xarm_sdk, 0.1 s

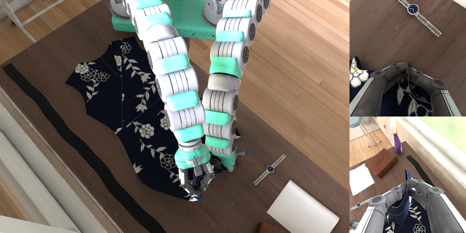R 894 155 1051, 57 25 -78, 37 -93 -2, 0, tips 0 -10 146, 12 6 147, -12 6 147. L 721 302 780, -4 35 -94, 100 -2 -5, 0, tips 0 6 144, 12 -7 146, -12 -13 144. Camera 1065 95 1878, -42 -3 -91, -11 99 2
right.set_servo_cartesian([894.4, 155.0, 1051.0, -178.2, -38.7, 20.8])
right.set_gripper_position(0)
right.move_thumb(0.0, -9.9, 146.5)
right.move_index(11.5, 5.6, 146.7)
right.move_middle(-11.5, 5.7, 146.8)
left.set_servo_cartesian([721.3, 302.3, 780.3, -176.9, -20.2, 87.9])
left.set_gripper_position(0)
left.move_thumb(0.0, 6.4, 143.8)
left.move_index(11.5, -6.8, 145.8)
left.move_middle(-11.5, -13.5, 143.9)

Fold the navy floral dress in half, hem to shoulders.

right.set_servo_cartesian([894.5, 155.0, 1051.1, -178.2, -38.7, 20.8])
right.move_thumb(0.0, 10.2, 136.4)
right.move_index(11.5, -8.7, 140.3)
right.move_middle(-11.5, -7.4, 140.7)
left.set_servo_cartesian([721.0, 303.2, 785.3, -177.3, -20.5, 88.6])
left.move_thumb(0.0, -5.6, 137.6)
left.move_index(11.5, 4.7, 140.9)
left.move_middle(-11.5, -8.3, 143.1)
